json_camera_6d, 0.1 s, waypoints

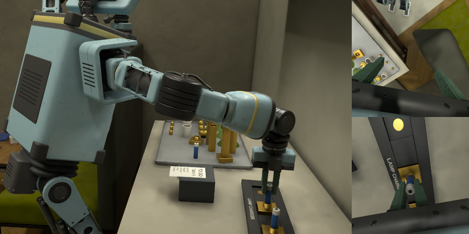R 268 208 1021, -3 96 28, 99 6 -10, 17. L -252 -312 1646, -4 96 28, -64 -24 73, 110. Base. Camera 1382, 4 -96 -28
{"right": {"position": [0.268, 0.208, 1.021], "rotation": [0.110, -0.274, 0.955, 0.993, 0.064, -0.096], "gripper": 0.017}, "left": {"position": [-0.252, -0.312, 1.646], "rotation": [-0.772, 0.150, -0.618, -0.635, -0.239, 0.735], "gripper": 0.110}, "base": [0.000, 0.000, 0.000]}

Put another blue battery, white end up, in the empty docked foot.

{"right": {"position": [0.267, 0.213, 1.022], "rotation": [0.106, -0.272, 0.957, 0.993, 0.069, -0.090], "gripper": 0.012}, "left": {"position": [-0.252, -0.312, 1.646], "rotation": [-0.771, 0.150, -0.619, -0.636, -0.239, 0.734], "gripper": 0.110}, "base": [0.000, 0.000, 0.000]}
